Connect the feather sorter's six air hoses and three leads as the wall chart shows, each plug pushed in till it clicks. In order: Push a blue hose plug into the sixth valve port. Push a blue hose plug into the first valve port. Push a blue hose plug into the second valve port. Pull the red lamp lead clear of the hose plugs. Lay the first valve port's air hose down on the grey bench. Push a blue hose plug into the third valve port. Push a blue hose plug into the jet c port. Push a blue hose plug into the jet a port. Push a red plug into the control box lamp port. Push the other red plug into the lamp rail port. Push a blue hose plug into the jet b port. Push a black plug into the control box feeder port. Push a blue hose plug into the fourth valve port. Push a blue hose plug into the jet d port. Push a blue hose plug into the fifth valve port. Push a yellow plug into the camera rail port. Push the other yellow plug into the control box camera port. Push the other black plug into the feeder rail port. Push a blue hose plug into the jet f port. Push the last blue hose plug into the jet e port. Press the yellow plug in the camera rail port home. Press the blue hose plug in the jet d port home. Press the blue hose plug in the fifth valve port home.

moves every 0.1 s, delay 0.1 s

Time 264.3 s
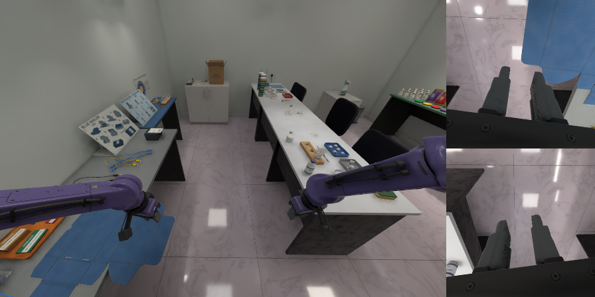C538 R572639319496599516402500480030e580516263 L437639315504599515401501516030e381548254 E500538

B559499499
B563500501
B567500500
B570500500
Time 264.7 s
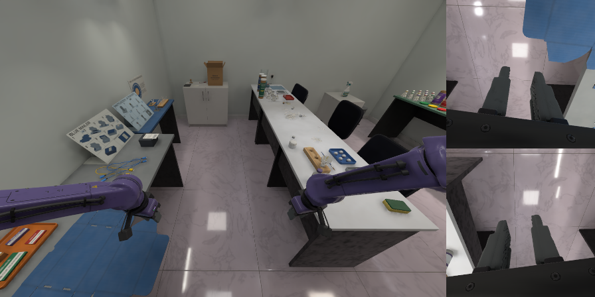C538 R572639319496599516402499480030e580516263 L437639315504599515401501516030e381548254 E500538

B573499499
B575499499
B576500500
B576500502
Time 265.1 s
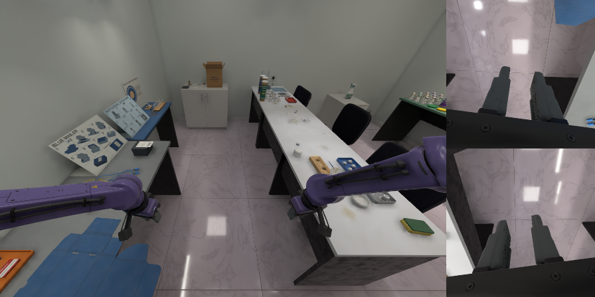C538 R572639319496599516402500480030e580516263 L437639315504599515401501516030e381548253 E500538

B577500501
B577500499
B576500500
B574500500
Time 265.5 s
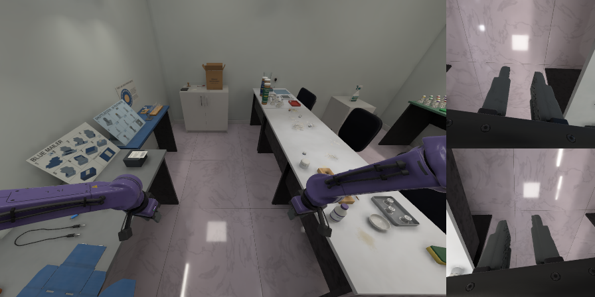C538 R572639319496599516402500480030e580516263 L437639315504599515401501516030e381548253 E500538

B572500500
B570500500
B567500500
B563500500
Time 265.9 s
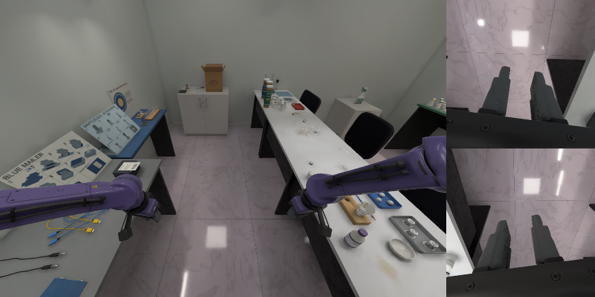C538 R572639319496599516402499480030e580516262 L437639315504599515401501516030e381548253 E500538

B559500499
B555500499
B550500500
B544500500
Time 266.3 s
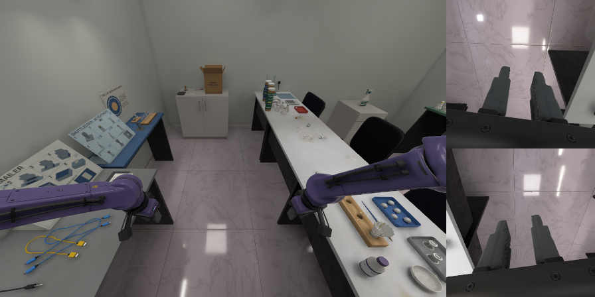C538 R572639319496599516402499480030e580516262 L437639314504599515401501516030e381548253 E500538

B539500500
B533500500
B527500500
B520500500
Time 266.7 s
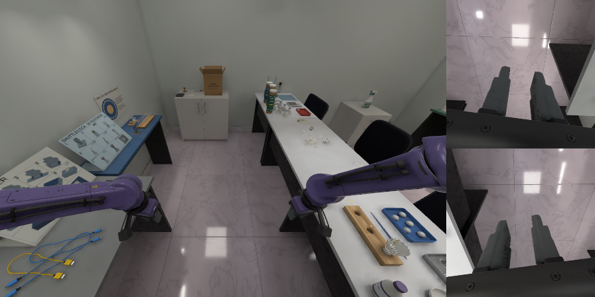C538 R572639319496599516402499480030e580516262 L437639314504599515401501516030e381548253 E500538

B514500500
B507500500
B503500502
B503500507
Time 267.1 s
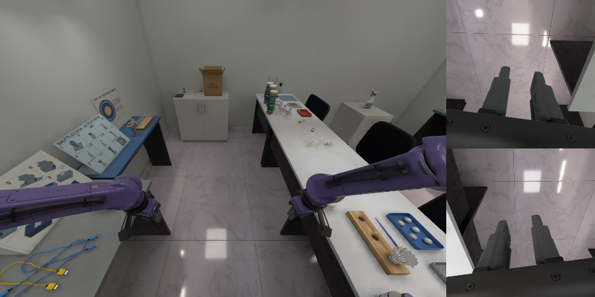C538 R572640318496599516402499480030e580516262 L437639314504599515401501516030e381548253 E500538

B506500515
B510500522
L499501502 B514500529
R499501502 B517500535
